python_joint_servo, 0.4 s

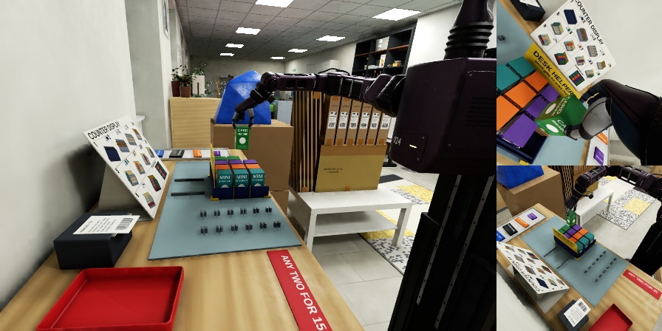R joints 122 76 -122 94 83 -52 4, 522 -417 243, 5 -20 -98, 98 22 0, 30, tips 13 10 105, 12 69 105, 5 38 53, -9 36 47, -18 35 42. Torso joints 755. Base. Camera 462 544 386, 3 -95 -30, -100 -4 4
arm.servo_j([2.121, 1.323, -2.131, 1.632, 1.449, -0.904, 0.071])
arm.gripper.move(0.030)
arm.move_thumb(0.013, 0.010, 0.105)
arm.move_index(0.012, 0.069, 0.105)
arm.move_middle(0.005, 0.038, 0.053)
arm.move_ring(-0.009, 0.036, 0.047)
arm.move_little(-0.018, 0.035, 0.042)
torso.move(0.755)
base.move(0.000, 0.000, 0.000)

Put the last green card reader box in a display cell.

arm.servo_j([2.014, 1.425, -2.139, 1.567, 1.504, -0.775, -0.125])
arm.gripper.move(0.015)
arm.move_thumb(0.014, 0.027, 0.103)
arm.move_index(0.013, 0.053, 0.103)
